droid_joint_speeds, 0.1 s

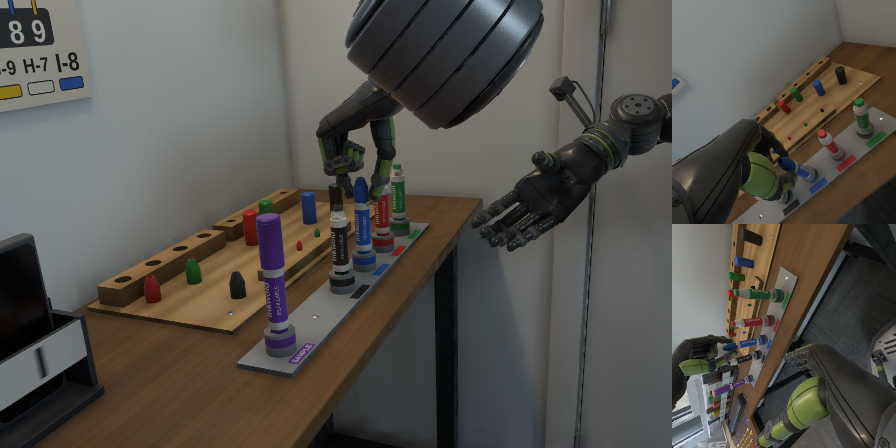R joints -22 11 -36 109 51 -36 75, 232 113 833, -6 100 8, 61 10 -79, 96, tips 15 -12 123, 21 106 124, 4 106 125, -13 107 122, -28 104 102. L joints 3 54 -37 132 8 -79 71, 357 243 851, 1 -3 -100, -97 -24 -1, 9, tips 16 -31 124, 15 -65 125, 7 -45 69, -10 -42 62, -21 -41 56. Torso joints 477. Camera -161 775 1045, 70 -65 -30, -70 -71 -6

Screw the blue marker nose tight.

[0.00, 0.01, 0.00, 0.00, 0.01, 0.00, 0.00, 0.00, 0.000, 0.000, 0.000, 0.000, 0.000, 0.000, 0.000, 0.000, 0.000, 0.000, 0.000, 0.000, 0.000, 0.000, 0.000, 0.00, -0.01, 0.00, 0.00, 0.00, -0.01, 0.00, 1.00, -0.013, -0.036, -0.006, 0.004, 0.034, -0.009, 0.000, 0.000, 0.000, 0.000, 0.000, 0.000, 0.000, 0.000, 0.000, 0.000]
